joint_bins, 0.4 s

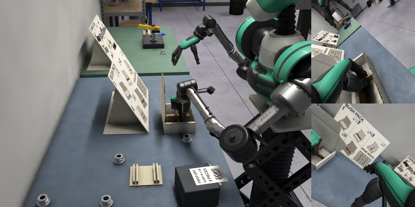R joints -13 35 52 143 60 -104 4, 306 -394 188, 0 0 -100, 100 0 0, 96, tips 15 -12 123, 21 106 124, 4 106 125, -13 107 122, -28 104 102. L joints 52 18 -70 104 60 -65 -14, 356 -128 34, 2 -2 -100, -5 100 -2, 0, tips 15 -40 124, 25 -53 126, 6 -54 125, -10 -43 56, -22 -42 51. Torso joints 288. Base. Camera 548 1037 717, -5 -88 -47, -100 6 -1

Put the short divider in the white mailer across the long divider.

128 128 128 128 128 128 128 255 128 128 128 128 128 128 128 128 128 128 128 128 128 128 128 128 128 128 128 128 128 128 15 128 137 130 129 122 129 128 123 129 128 128 128 128 128 128 128 128 128 128
